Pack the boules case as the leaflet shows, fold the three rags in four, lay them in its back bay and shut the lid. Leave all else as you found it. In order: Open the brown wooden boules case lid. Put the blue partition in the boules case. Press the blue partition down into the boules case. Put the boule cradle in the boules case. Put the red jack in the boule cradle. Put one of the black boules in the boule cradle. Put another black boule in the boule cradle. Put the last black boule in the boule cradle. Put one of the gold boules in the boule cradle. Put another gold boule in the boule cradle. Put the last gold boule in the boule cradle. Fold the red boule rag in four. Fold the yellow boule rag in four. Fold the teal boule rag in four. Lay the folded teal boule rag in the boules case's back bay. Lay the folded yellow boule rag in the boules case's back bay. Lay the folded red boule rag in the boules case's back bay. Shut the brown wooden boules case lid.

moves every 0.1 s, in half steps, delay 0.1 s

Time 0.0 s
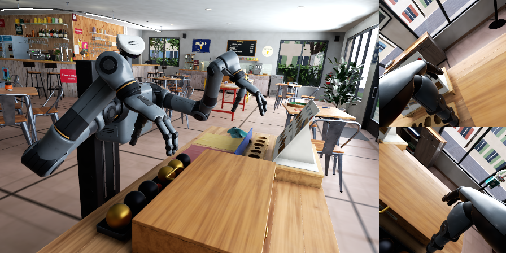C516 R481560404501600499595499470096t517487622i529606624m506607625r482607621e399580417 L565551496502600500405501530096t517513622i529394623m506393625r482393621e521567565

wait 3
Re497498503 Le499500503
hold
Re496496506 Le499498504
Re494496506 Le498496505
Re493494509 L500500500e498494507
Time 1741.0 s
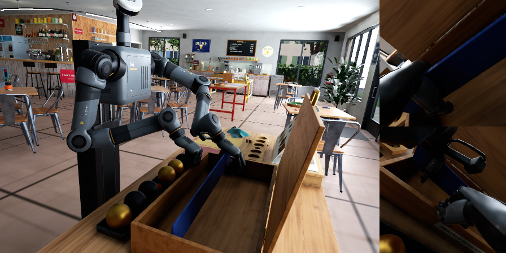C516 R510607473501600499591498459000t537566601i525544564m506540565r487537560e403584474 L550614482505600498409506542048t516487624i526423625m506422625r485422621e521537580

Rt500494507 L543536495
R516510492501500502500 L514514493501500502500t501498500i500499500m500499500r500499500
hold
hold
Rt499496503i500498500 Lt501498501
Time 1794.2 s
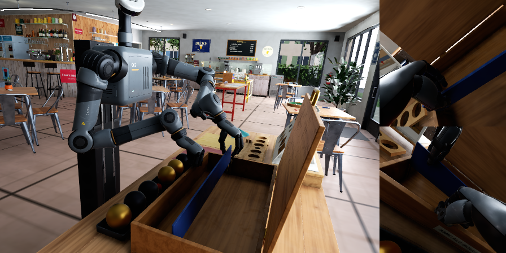C516 R512607473502600500591498459000t537565602i525544564m506540565r487537560e403584474 L547594486502600500409502541020t517471624i525435625m506435625r486435621e525524586

Lt500501500
Lt500502500
L502502499
L508502497
Rt498500501 L537504485
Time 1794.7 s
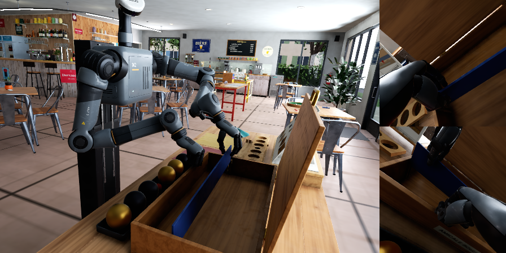C516 R512607473503600500591498459000t537565602i525544564m506540565r487537560e403584474 L547594486502600500409502541020t517471623i525435625m506435625r486435621e525524586

L551504477
L489500506t500497500e502492510
L433498533t501487499e502494535
L489500506t501491499e501498508
L568500471t500498500e500496470
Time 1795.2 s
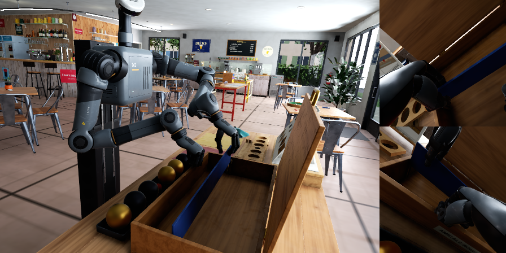C516 R512607473502600500591498459000t537565601i525543563m506540565r487537560e403584474 L546594487502600500409502541021t517471624i525434625m506434625r486434621e525524587

L519500487e500496489
Rt498500501 L439500520e499504528
L482506502t501491499e499504504
L560504472t500498499e499500468
L516502490e500498494
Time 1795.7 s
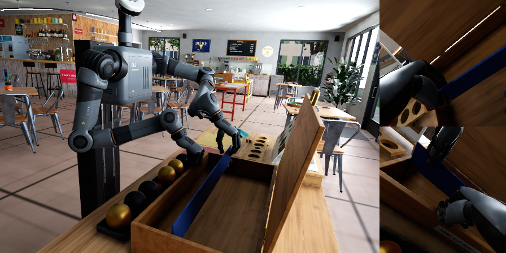C516 R512607473502600500591498459000t537565601i525543563m506540565r487537560e403584474 L550594484501600500409501541025t516476624i525435625m506435625r486434621e525524584

L444498527e501500532
Rt498501501 L490500508t501493499e501498508
L571498472t501498500e500496470
L523500487e500498489
L446504522e500504530
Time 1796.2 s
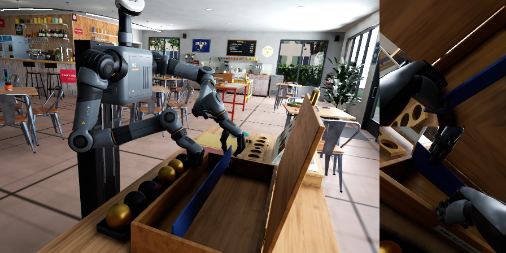C516 R512607473503600500591498459000t537565602i525544564m506540565r487537560e403584474 L550593484502600500409501541027t516478624i525435625m506435625r486434621e525523584

L486506509t501491499e500500513
L566500483t500498500
L520500497
L446500526
L490500508t500493499e501498508
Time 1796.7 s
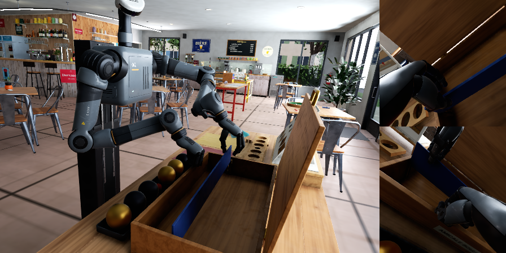C516 R512607473503600500591498459000t537565602i525543564m506540565r487537560e403584474 L545593487502600500409502541022t517473624i525435625m506435625r486435621e525524588

L566498476t500498499e501490474
L522500490e501494491
L446502522e499502528
L493504505t501493499e499504504
L566504472t500498500e499502468
